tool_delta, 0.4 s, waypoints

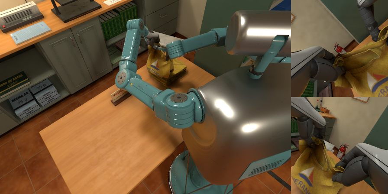R 91 660 779, -27 93 26, 48 -11 87, 1, tips 12 34 125, 21 48 125, 4 52 126. L 8 661 870, -1 100 8, -70 5 -71, 0, tips 26 -58 118, 20 -74 125, 6 -43 123. Base. Camera 880, -4 80 60, 100 5 0

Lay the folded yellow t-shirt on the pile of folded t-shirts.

R437587570511503506499t508533486i497480489m501489494 L511404580487499501500t492488493i500507499m498506497
